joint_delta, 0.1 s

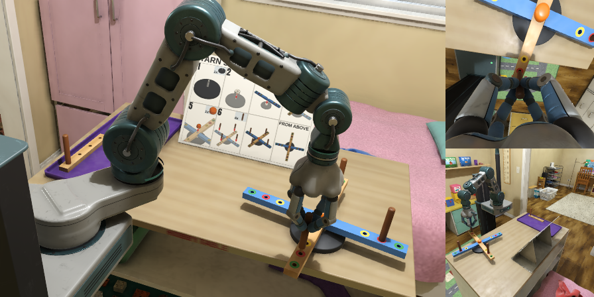R joints 34 47 17 106 0 57 45, 260 -459 153, 0 0 -100, -58 -81 0, 10, tips 0 -15 156, 15 0 157, 0 15 157, -14 0 157. Torso joints 585. Base. Camera -529 -485 773, 82 24 -51, 32 -95 7

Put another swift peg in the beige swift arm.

R499500505502500492501490t500510495i482500490m500482490r517500491 B500500500
